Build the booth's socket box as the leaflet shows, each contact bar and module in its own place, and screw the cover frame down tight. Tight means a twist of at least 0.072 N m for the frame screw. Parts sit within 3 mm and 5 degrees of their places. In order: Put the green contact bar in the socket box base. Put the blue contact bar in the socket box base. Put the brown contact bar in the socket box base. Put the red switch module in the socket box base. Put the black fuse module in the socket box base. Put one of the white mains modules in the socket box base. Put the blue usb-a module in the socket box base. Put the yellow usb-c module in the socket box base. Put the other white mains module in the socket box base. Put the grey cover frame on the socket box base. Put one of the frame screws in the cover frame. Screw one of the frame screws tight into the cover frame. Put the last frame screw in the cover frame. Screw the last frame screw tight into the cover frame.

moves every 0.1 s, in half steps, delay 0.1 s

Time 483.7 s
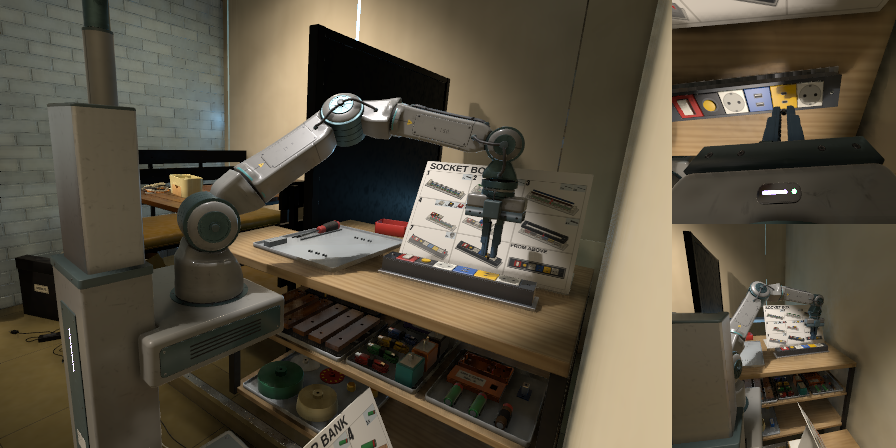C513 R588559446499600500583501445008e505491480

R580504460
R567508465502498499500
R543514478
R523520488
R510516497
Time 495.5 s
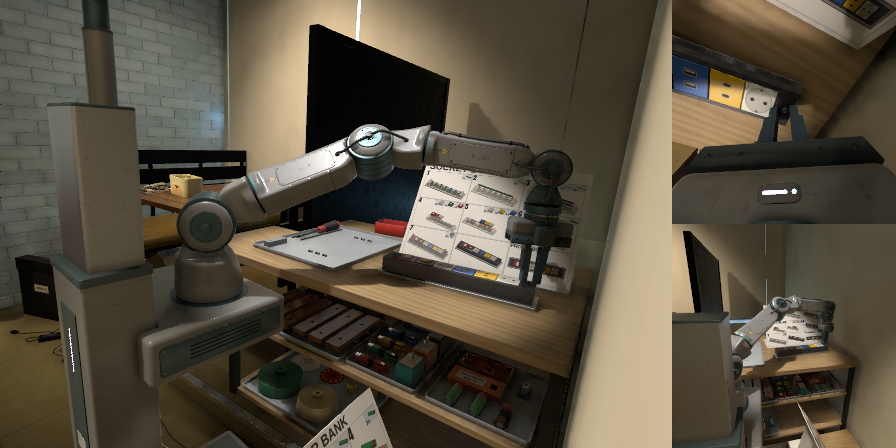C513 R604569437500600500599500487016e520508463

hold
R498500501
hold
hold
R498502501500514500500
R497502500500530500500
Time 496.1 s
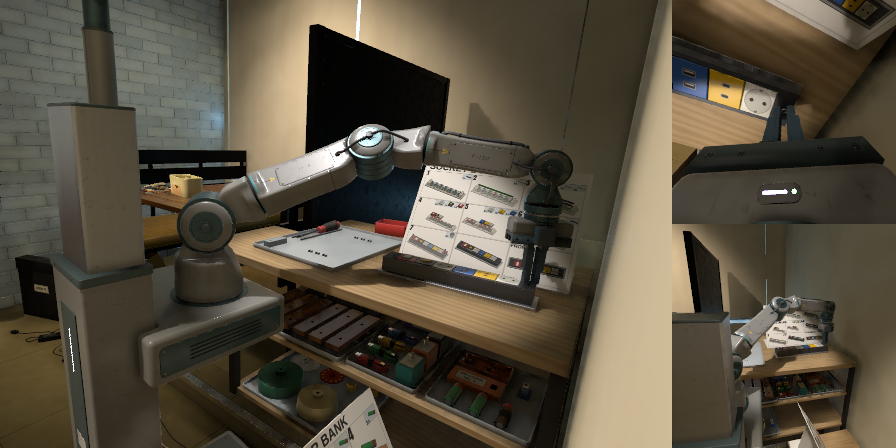C513 R605569437500600500599500487008e520508463

R497502500500550500500
R497502500500564500500
R497502500498572501500
R497502500500572503500
R497502500501572502500e505514506
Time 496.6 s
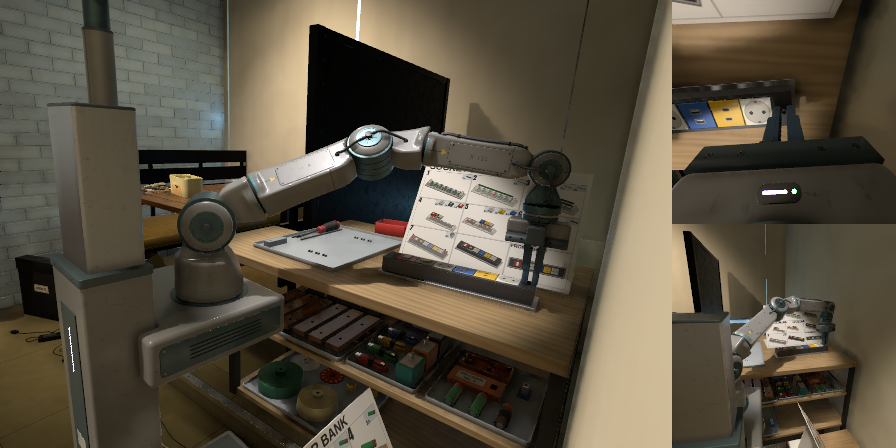C513 R604569437501600499582499442008e520508464

R497502500500574500500
R500502500500574500500
R500502500501574502500
R500502500501572502500
R500502500500572500500
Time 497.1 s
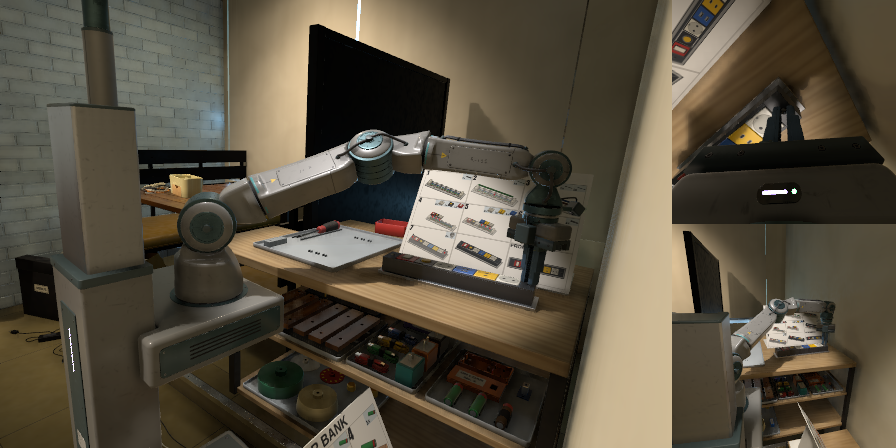C513 R604569437500600500538500407007e521511465

R500502500500572500500
R497500500500572500500e501508512
R497500500498572501500
R497500500498572501500
R497500500500572500500
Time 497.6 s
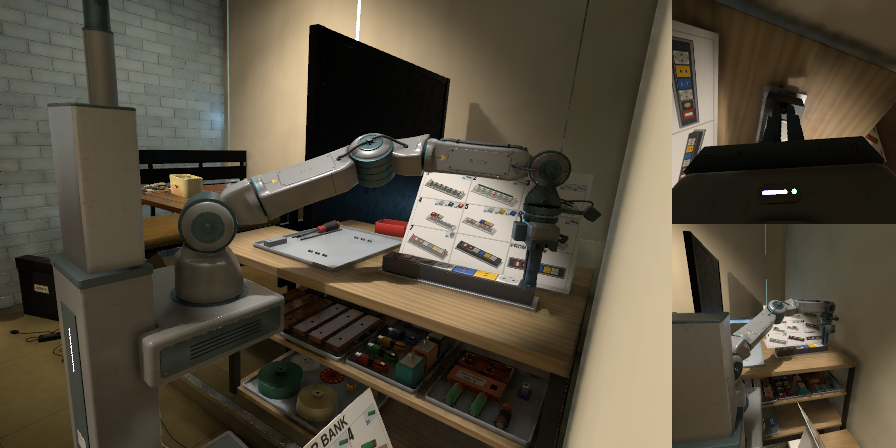C513 R604569437500600500470500405007e521512467

R499502498500572500500
R499502498500572500500
R499502498500572500500e505512506
R499502498500572500500
R499502498498572501500
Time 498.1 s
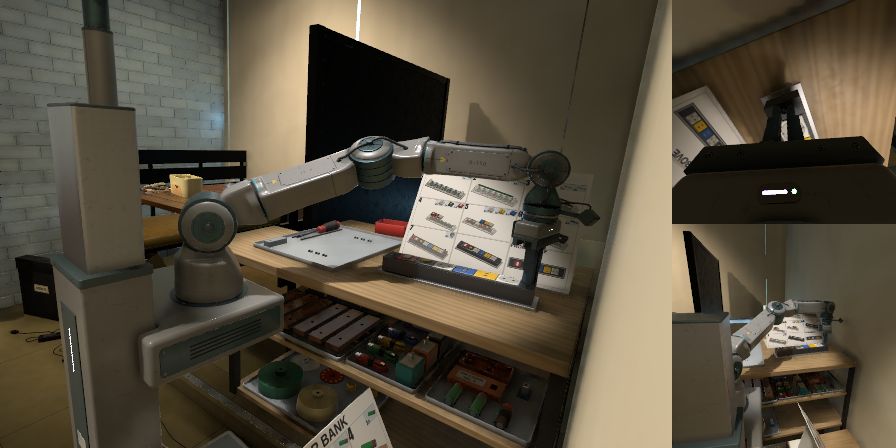C513 R604569437500600500420500440007e522514468

R499502498500572500500
R499500498500572500500
R497500500500572500500
R497500500501572502500e504512505
R496500498501572502500
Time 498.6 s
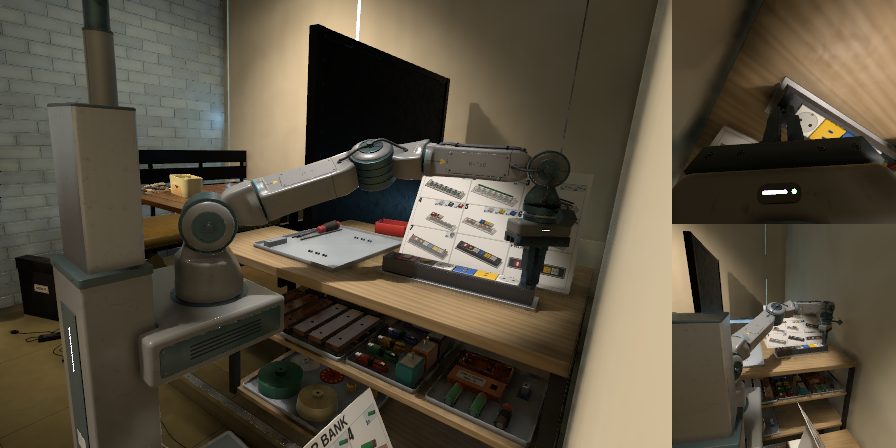C513 R604569437501600500400501498007e522515469

R496500498498572501500
R496500498498572501500
R496500498498570501500
R496500498501558502500
R496498498501544502500
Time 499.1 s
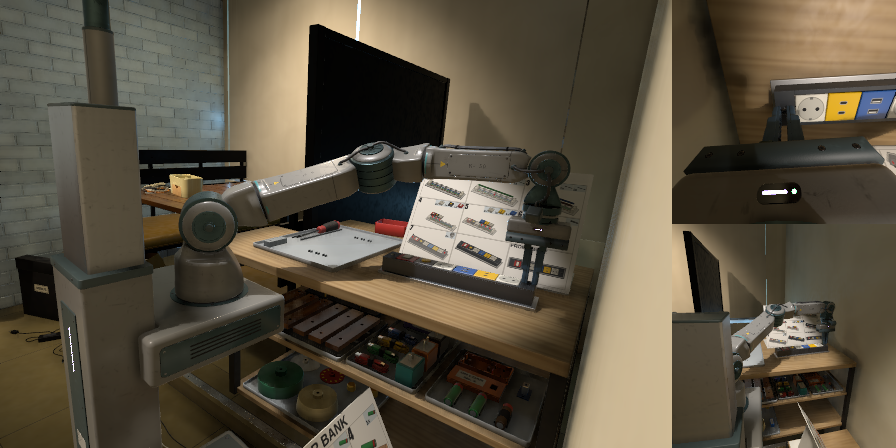C513 R604570438501600500417501556007e522517470

R496498498500524500500
hold
hold
R500498500500500500500
hold
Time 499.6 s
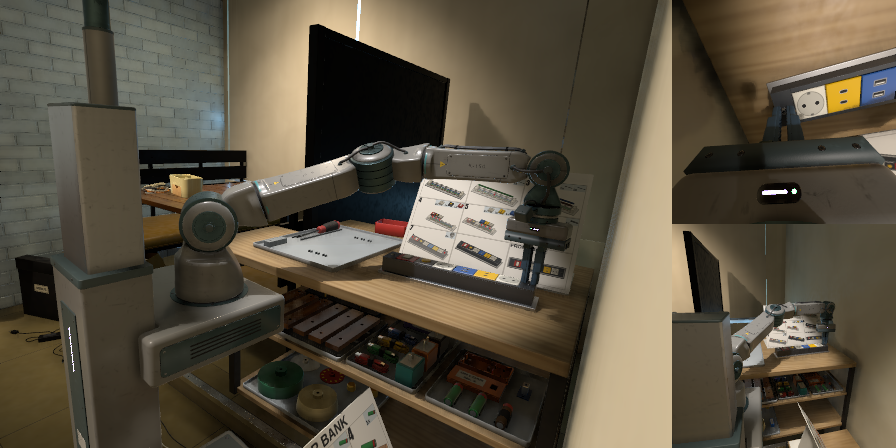C513 R605570437501600500427501568007e522517470

hold
hold
R499498498500500500515
R499498498500500500508
hold
hold
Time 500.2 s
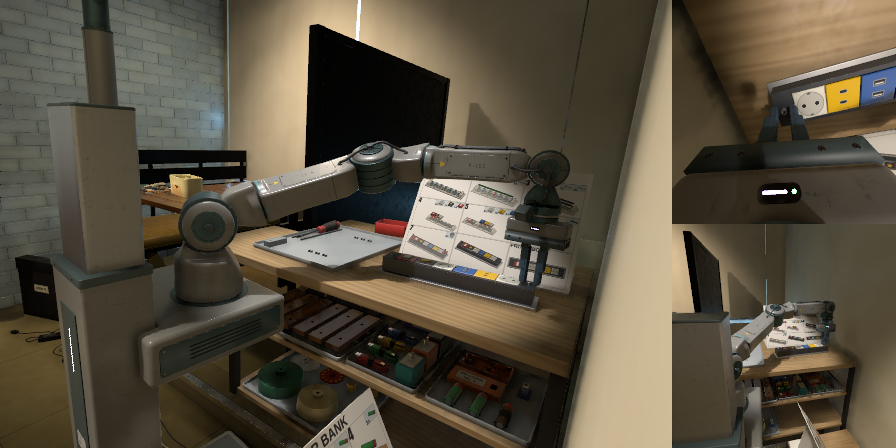C513 R604569437501600500427501568016e522517470

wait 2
R498502501500478503500
R498502501500454503500
R499500498500424500500
R500498500500406500500
R498498501500394500500e499494498
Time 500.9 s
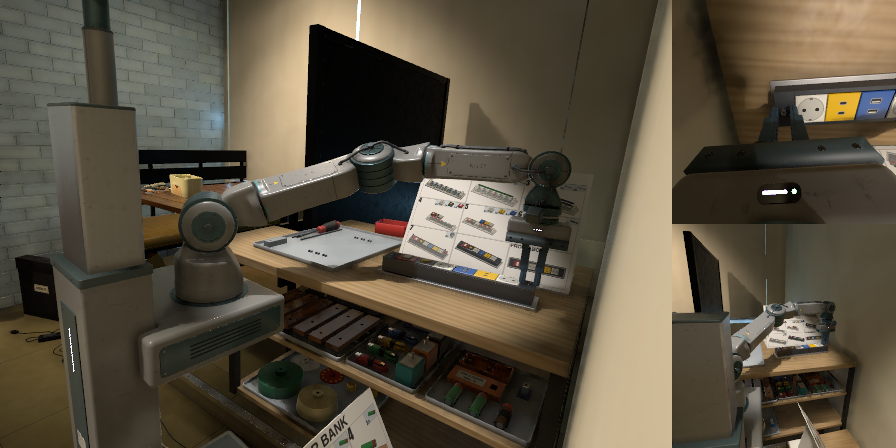C513 R604570437500600500411500545015e522516469

R500500500500392500500
R498500501500392500500
R497498500500392500500
R499500498500392500500
R502500499500392500500e498494494
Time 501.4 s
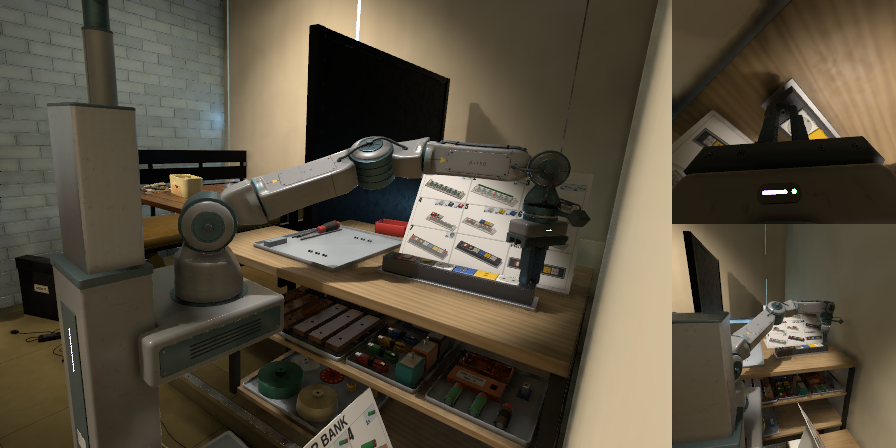C513 R604569437500600500410500455015e522514468

R501498502500392500500
R500500500500392500500
R500498500500392500500
R500500497500392500500e498494491
R500498500500392500500
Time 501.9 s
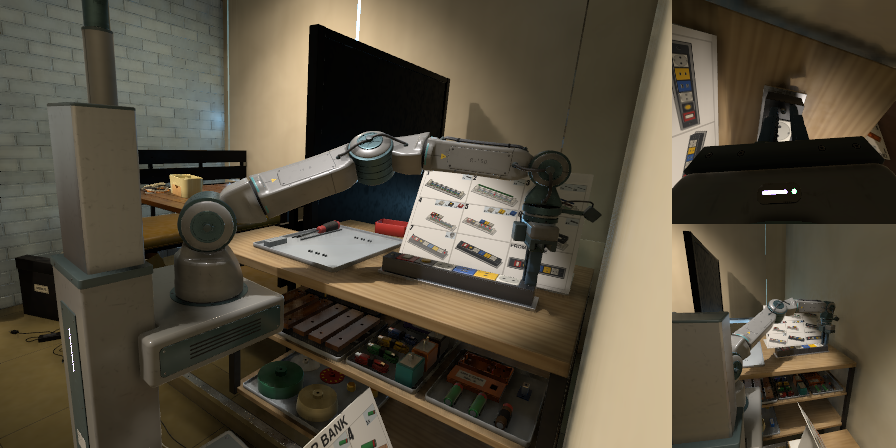C513 R604569437500600500483500401015e521511466

R498500501498392501500
R500498500500392500500
R500500500500392500500e498494494
R502498499500392500500
R500500503500394500500
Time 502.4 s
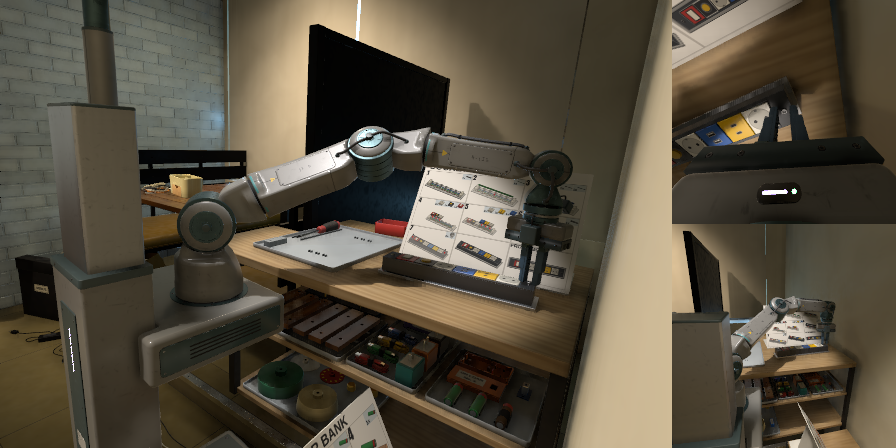C513 R604569437500600500569500428015e521509464

R500498500500412500500
R499500498500436500500
R500498500499464498500
hold
hold
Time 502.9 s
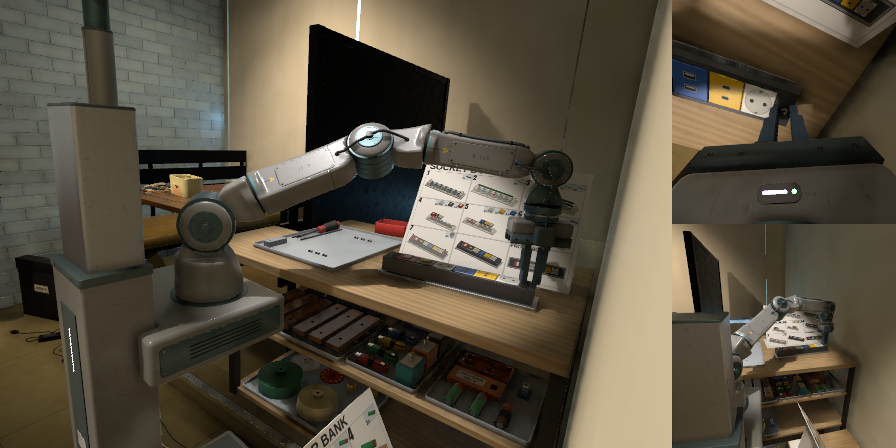C513 R604569437500600500599500486015e520507462

R500502500500502500484
hold
hold
hold
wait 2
R499500498501514502500
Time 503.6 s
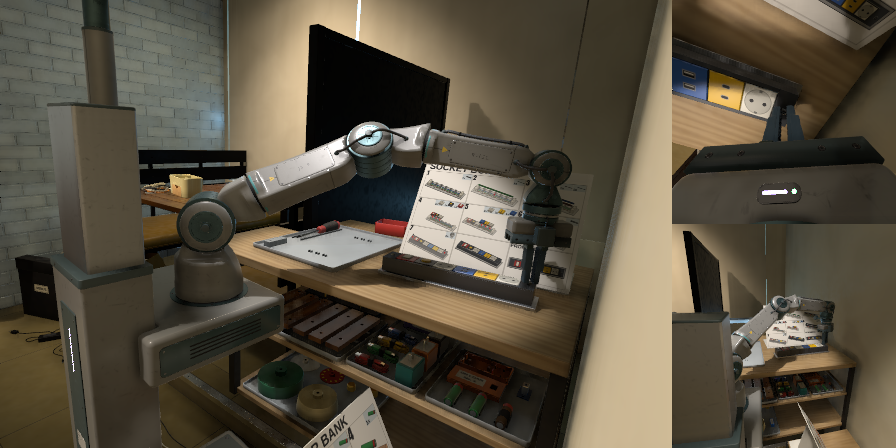C513 R605569437501600499599499487008e520507462

R499502498501530502500
R499502498500548500500
R498500501500562500500e502508513
R498500501500570500500
R498500501500572500500
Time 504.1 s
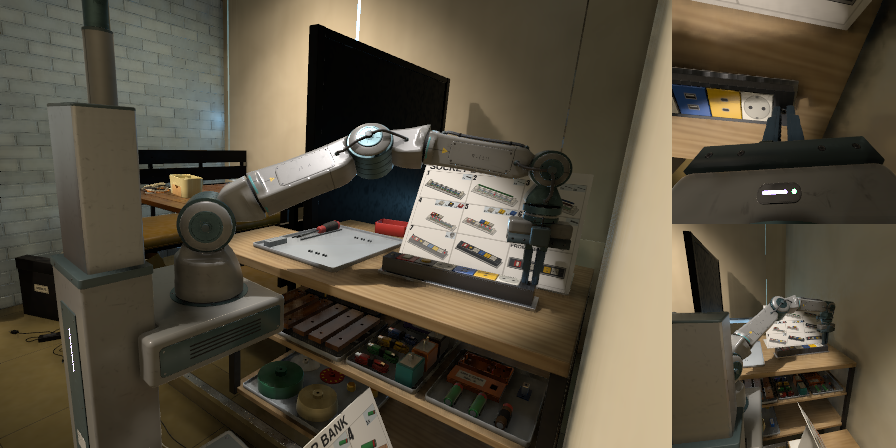C513 R604569437500600500591500458008e520508463

R500500500500572500500
R500500500500572500500
R500500500500572500500
R500500500500572500500
R500500500500572500500e503512508
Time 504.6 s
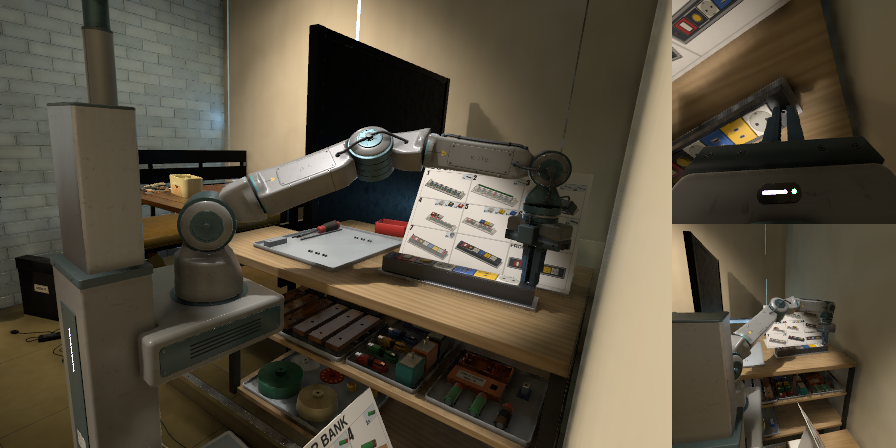C513 R604569437500600500549500413008e521509465

R500500500500572500500
R500500500500572500500
R500500500500570500500
R500500500500570500500
R500500500500572500500
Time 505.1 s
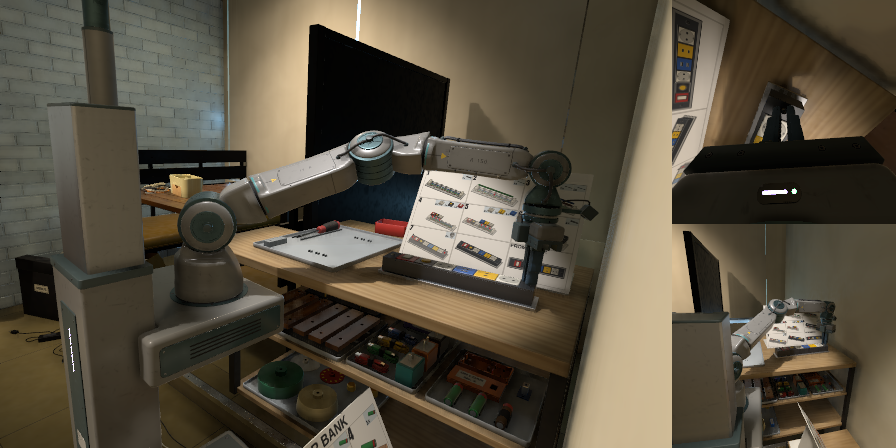C513 R604569437500600500489500401008e521511466

R500500500500572500500e503510508
R500500500500572500500
R500500500500572500500
R499500498500572500500
R499500498500572500500
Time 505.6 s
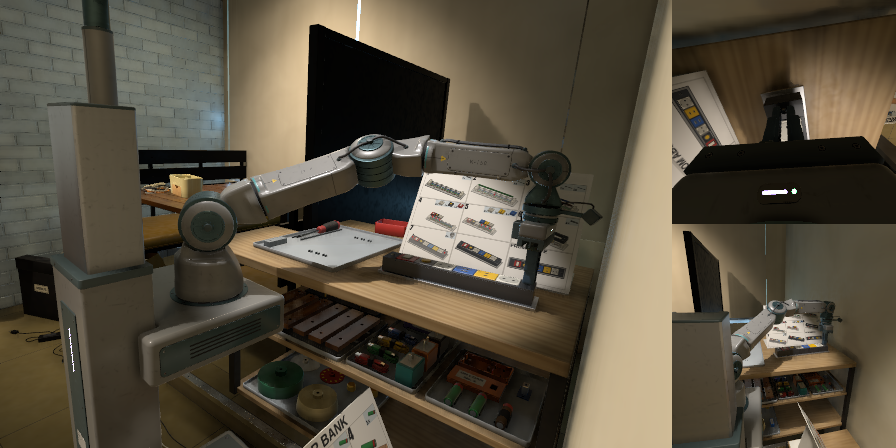C513 R604569437500600500433500426008e522513468

R499500498500572500500
R499500498500572500500e502512506
R499500498500572500500
R499500498498572501500
R499500498498572501500
